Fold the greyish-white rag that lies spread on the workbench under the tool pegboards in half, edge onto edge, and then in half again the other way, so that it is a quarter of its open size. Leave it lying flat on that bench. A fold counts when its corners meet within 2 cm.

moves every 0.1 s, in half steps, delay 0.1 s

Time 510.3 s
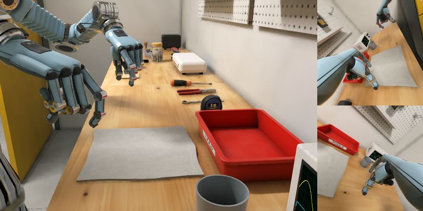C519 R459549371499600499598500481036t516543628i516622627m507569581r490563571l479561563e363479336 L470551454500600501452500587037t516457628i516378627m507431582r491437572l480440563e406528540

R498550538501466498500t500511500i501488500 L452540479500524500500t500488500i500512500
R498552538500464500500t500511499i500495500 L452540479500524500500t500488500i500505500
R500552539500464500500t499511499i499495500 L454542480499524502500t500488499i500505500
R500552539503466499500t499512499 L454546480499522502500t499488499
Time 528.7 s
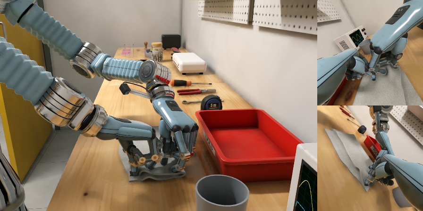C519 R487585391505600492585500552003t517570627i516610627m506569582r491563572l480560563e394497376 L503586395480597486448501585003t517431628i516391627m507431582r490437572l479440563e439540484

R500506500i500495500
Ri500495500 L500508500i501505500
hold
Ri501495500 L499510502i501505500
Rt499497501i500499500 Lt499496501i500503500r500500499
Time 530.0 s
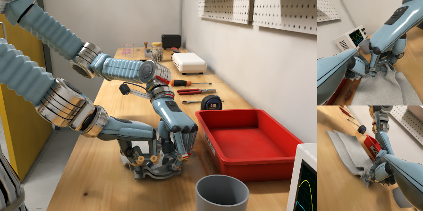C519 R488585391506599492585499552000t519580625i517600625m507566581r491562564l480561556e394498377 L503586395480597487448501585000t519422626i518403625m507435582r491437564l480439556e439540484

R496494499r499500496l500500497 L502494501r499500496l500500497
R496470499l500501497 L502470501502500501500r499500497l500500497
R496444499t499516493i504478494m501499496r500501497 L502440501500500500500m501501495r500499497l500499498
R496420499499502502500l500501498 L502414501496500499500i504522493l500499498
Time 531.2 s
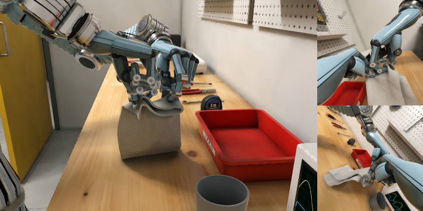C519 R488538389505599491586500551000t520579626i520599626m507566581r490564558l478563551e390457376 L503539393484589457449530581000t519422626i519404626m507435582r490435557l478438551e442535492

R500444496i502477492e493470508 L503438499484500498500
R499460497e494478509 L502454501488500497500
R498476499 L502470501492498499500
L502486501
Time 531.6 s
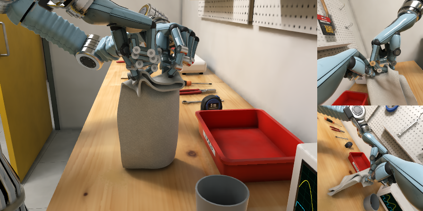C519 R488529389505600491586500551000t519579626i519599626m507566581r490564558l478563551e389451377 L503530393485585449449538578000t519422626i519404626m507435582r490435557l478438551e442535492

L502494501498500499500i503522492
R498502499
hold
R497504503 L502496505
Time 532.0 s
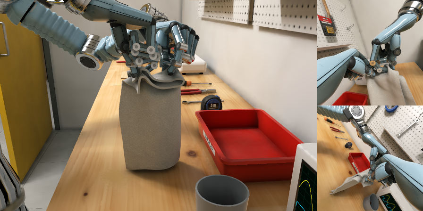C519 R488528389505600491586500551000t519579626i519599626m507566581r490564558l478563551e389451377 L503530393485584449450538577000t519422626i520404626m507435582r490435557l478438551e442535492

R495514517500498500500 L499506519
R492528536 L497518535499498497500
R487538555 L493528555
R484540567500498500500 L491530570
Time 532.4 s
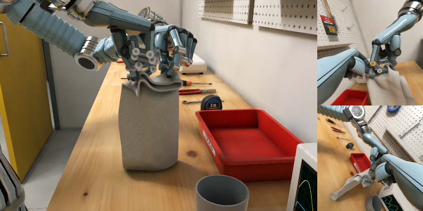C519 R487533395505600492586500552000t519579626i519599626m507566581r490564558l478563551e389452378 L502534399486584448449539577000t519422626i520404626m507435582r490435558l478438551e438538497

R483536575 L490526578498500499500
R481532579 L490524580
R481534579 L488526577503500499500
R483540575 L490530574508500501500
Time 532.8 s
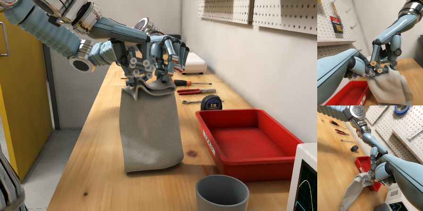C519 R484540412505599491585500552000t519579626i519599626m507566581r490564558l478563551e391453382 L499540416487584448449539577000t519422626i520404626m507435582r490435557l478438551e430541508

R483550569 L493540566514500501500
R486556563 L493548560518500503500
R486554557 L494546553520500504500
R486548551 L496540548518500503500
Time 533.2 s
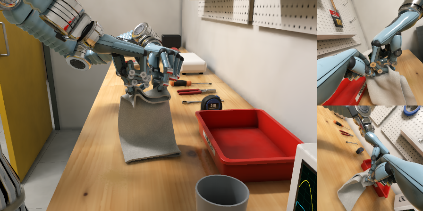C519 R482550425505600491585500552000t519579626i519599626m507566581r490564558l478563551e394460384 L497551429484590459449529581000t519422627i520404626m507435582r490435557l478438551e425539516

R488542540 L497532540514500501500
R491534533 L499524530513500501500
R493520519 L501512518
hold
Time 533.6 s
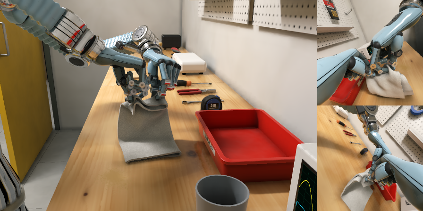C519 R481557432505599491585500552000t519579626i519599626m507566581r490564558l478563551e396466385 L496557436483593466449521583000t519422627i520404626m507435582r490435557l478438551e424538519

hold
R496504500
L504496501
R493516508502498501500 L499508508508498501500
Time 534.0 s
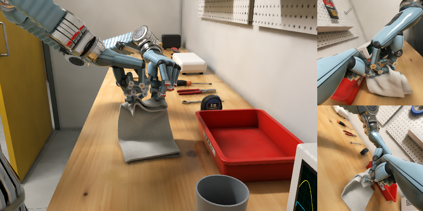C519 R481557432505599492585500552000t519579626i519599626m507566581r490564558l478563551e396466385 L496557436483593466449521583000t519422627i520404626m507435582r490435557l478438551e424538519

R490532513502496501500 L496522516516494502500
R494542500499494502500 L499528502520492504500
R498542478499492502500 L505530476522492504500
R506540453500492500500 L513528451522494504500
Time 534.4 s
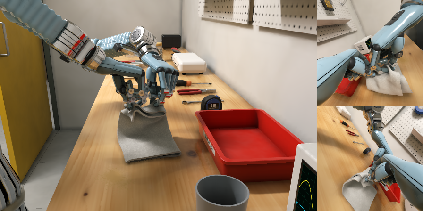C519 R481564432505600492583500556000t520579626i519599626m507566581r490564558l478563551e397473383 L496564436481596478444508583000t519422627i520404626m507435582r490435557l478438551e425536520

R513538434500494500500 L520528435518494503500
R513536436 L519526436511496500500
R509536450 L516526450
R504530463 L512520464
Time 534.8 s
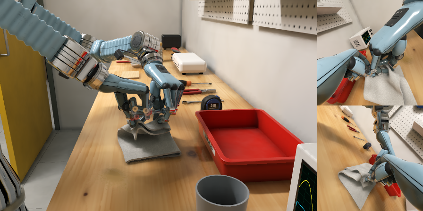C519 R484571419505600492582500558000t520579626i519599626m507566581r490564558l478563551e396480379 L498571424480597487443499582000t519422627i520405626m507435582r490435557l478438551e432537511

R502522473 L511514472
R501514481 L509506484
R499508493
hold
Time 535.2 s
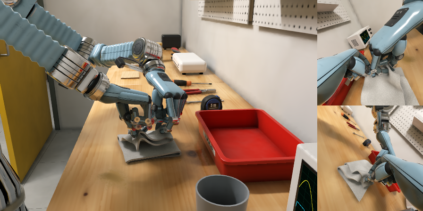C519 R484574415506600492582500558000t520579626i519599626m507566581r490564558l478563551e396483378 L499574420480597486443500582000t519422627i520405626m507435582r490435557l478438551e433538507

hold
R498500499500500500500 L498500499500500500500
hold
R498500499
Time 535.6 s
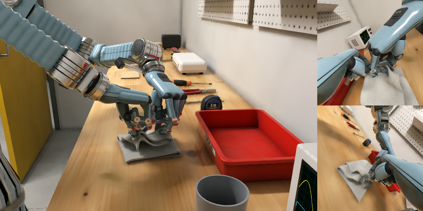C519 R484574415506600492582500558000t520579626i519599626m507566581r490564558l478563551e396483378 L499574420480597486443500582000t519422627i520405626m507435582r490435557l478438551e433538507

L502496501
hold
L498500499
hold
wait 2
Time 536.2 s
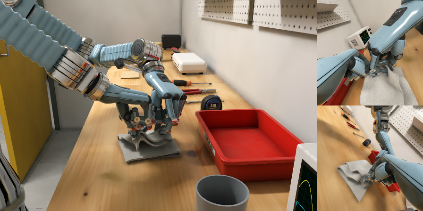C519 R484574415506600492582500558000t520579626i519599626m507566581r490564558l478563551e396483378 L499574419480597486443500582000t519422627i520405626m507435582r490435557l478438551e433538507

Rm500499497 Lm501501497
Rt498514494i502482494r500500501l501499501 Lt498483493i501517494r500500501l501500501
Rt497501499i499497499m500501498r500498504l501499505 Lt498497498i499501499m501499499r500501506l502502504
Rt497489501i498512501m500502500r500499508l501499509 Lt498507500i498484501m500498500r500502511l501501506
Rt498486501i499517501l501499510 Lt498511501i498479502r500501508l501501509
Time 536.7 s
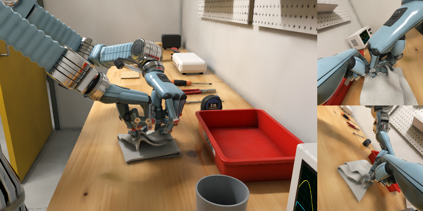C519 R484574415506600492582500558000t519577626i517601626m506566581r490563562l479561555e396483378 L499574419480597486443500582000t519423626i518401626m507436582r490437563l479439554e433538507

R500498500i499518501r500500504 Lt497512501i498479501r500500504l501500507
Rt497486501i499514500m501502500r500500503l501500504 Lt497514501i499490500m501498500r500500503l501500505
Rt499494501i500509500r500500503 Lt499507500i500498500m501498500r500500503
Rl501500501 Lt500504498i500502500l501500502
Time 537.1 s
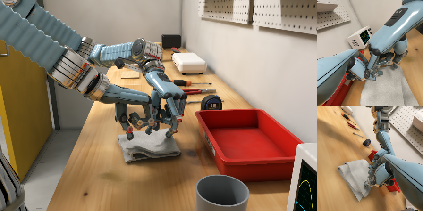C519 R484574415506600492582500558017t516560629i516620627m507569581r490563568l479561563e396483378 L499574420480597486443500582015t515438629i516382627m507432582r490437569l479440562e433538507

Rt501503499i500503500r500500503 Lt502497496r500500503
Rt500504498i500502500m500499500 Lt502492495m500501499r500500502
Ri501500500r500500503 Lt501493496
R493502512i502499500
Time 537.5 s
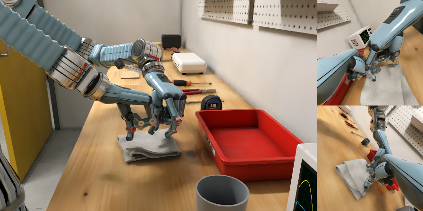C519 R485573413506600493583499556019t517560628i514621627m507570582r491563571l479561563e396483377 L499575420480597486443500582008t518431626i516383627m507430582r491437571l479440563e432538508

Rt499501499 Lt499505498
Ri503499499 Lt498509499
Ri503499500 Lt498512499
Ri503499500 Lt498512499
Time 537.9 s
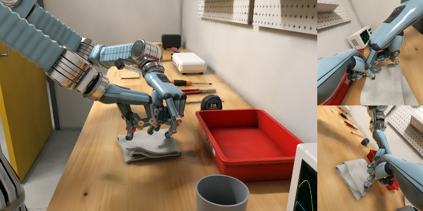C519 R485573413506600493583499556017t517560627i515617627m507570582r491563572l479561563e396483377 L499575420480597486443500582008t517431626i516383627m507430582r491437571l480440563e432539508

Ri503500500 Lt499513499m499501500
Lt499513498m499500500
Ri502501500 Lt499513498
Rt499501500 Lt499512498
R491488505 L506478491t499513498
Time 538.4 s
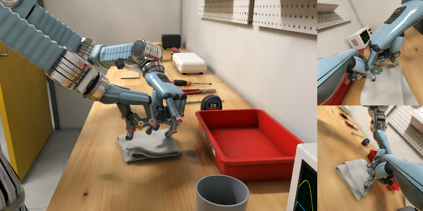C519 R485573414506600493583499556016t517561627i517616627m507570582r491563572l479561563e396484377 L499574420480597485443500582011t517435627i516383627m506431582r491437571l480440563e433538507

R487466501 L514452491503498499500
R478440489i500502500 L519428497t499513498
R468420483i498500500 L519416507t499506500
R459418484 L514418519t500503500
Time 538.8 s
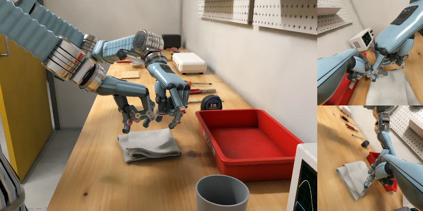C519 R481564413506600492582500557017t517560627i518617627m507570582r491563572l479561563e393471372 L502563420481597486442500581014t517437627i516383627m506431582r491437571l480440563e438532507

R455428488 L509426527t500501500
R458442492501498503500 L506440528
R462452491 L505452526
R474468494 L502468516t499500500m501500500
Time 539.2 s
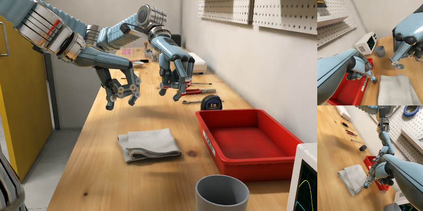C519 R473550410506600492582500558017t517560627i516617627m507570582r491563572l479561563e386458366 L504549425481597486442500581014t517438627i516383627m506431582r491437571l480440563e440526511

L500486506
R497498501
hold
hold
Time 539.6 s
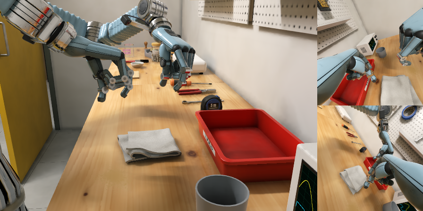C519 R470547410505600493581500558017t517560627i516617627m507570582r491563572l479561563e385456366 L505546427480597486442500581014t517438627i516383627m507431582r491437571l480440563e441525511

Lt504497500i500494501m500500502
Lt528484496i501471500m499493523r500499511l501500502
Lt549464479i504440487m497444554r497476547l499495522
Lt549448458i508424463m497377532r492414556l489457549
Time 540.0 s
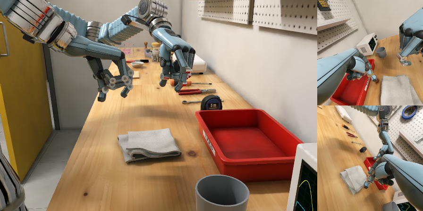C519 R470547410505600493581500558017t517560627i516617627m507570582r491563572l479561563e385456366 L505546427481597486442500581016t533430626i516366629m506429596r491437578l480440564e441525511

Lt521442443i511444462m499362486r491371517l477404530
Lt496456452i510473473m501404456r493381472l475394493
Lt487476474i506492488m501473477r499445470l482433476
Li500502503m500499498r500488487l494476479
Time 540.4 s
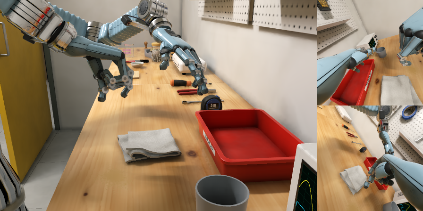C519 R470547410505600493581500558017t517560627i516617627m507570582r491563572l479561563e385456366 L505546426481597486442500581057t567366566i528298591m504287599r481305603l456340596e441525511

Lt498506509i492527528m499527525r500508508l498498498
Lt494521519i488567543m499593533r503564531l503521517
Lt481535522i491590534m502627498r507618508l516577524
Lt466546513i497579512m503610459r508619466l524603488
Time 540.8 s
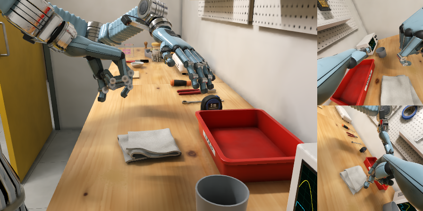C519 R470547410505600493581500558017t517560627i516617627m507570582r491563572l479561563e385456366 L505546426480597486442500581013t560374576i518342626m503347635r483338625l455343598e441525511

Lt468538503i501548498m504554452r502572446l519582459
Lt481522499i502520496m501513477r501522460l511534458
Lt493508498i501509497m500502495l504505482
Lt497504500m500501497r501500493l501501493
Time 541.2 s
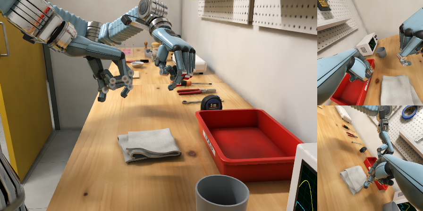C519 R470547410505600493581500558017t517560627i516617627m507570582r491563572l479561563e385456366 L505546427481597486442500581000t526416583i518406629m507430587r490437576l478439568e441525511

R493498486 L495504491501502498500t497503499i500503499m500501497r500500497l501500497
R480498468 L487510480502506494500m500501497r500500498l501500497
R469500449 L477518467506508491500m500501497l500500498
R458500432 L470524456506508490500
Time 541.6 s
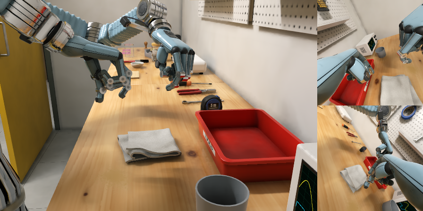C519 R468547406505600492581500558017t517560627i516617627m507570582r491563572l479561563e381455360 L503548424483598488444500583000t523419582i519410627m507431584r490437572l479439564e441526510

R454500426 L469526453507510488500i501500500
R454500426 L467526452507512488500
R460500434 L466534450504510489500m499500499
R466500445e468488477 L466546450504508489500
